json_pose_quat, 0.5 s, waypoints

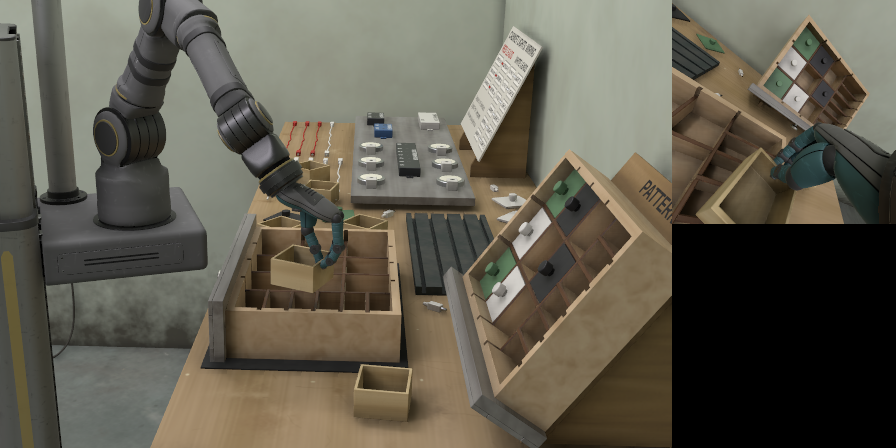R 276 -457 136, 3 -1 -100, 75 -66 3, 0, tips 13 36 104, 17 46 105, 3 46 105. Base. Camera -85 -1601 593, 30 90 -32, 95 -31 1
{"arm": {"position": [0.276, -0.457, 0.136], "rotation": [0.012, 0.910, 0.415, 0.012], "gripper": 0.000, "thumb": [0.013, 0.036, 0.104], "index": [0.017, 0.046, 0.105], "middle": [0.003, 0.046, 0.105]}, "base": [0.000, 0.000, 0.000]}

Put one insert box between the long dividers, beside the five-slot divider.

{"arm": {"position": [0.332, -0.371, 0.125], "rotation": [0.013, 0.813, 0.581, 0.021], "thumb": [0.018, 0.073, 0.079], "index": [0.016, 0.021, 0.089], "middle": [0.004, 0.032, 0.097]}}
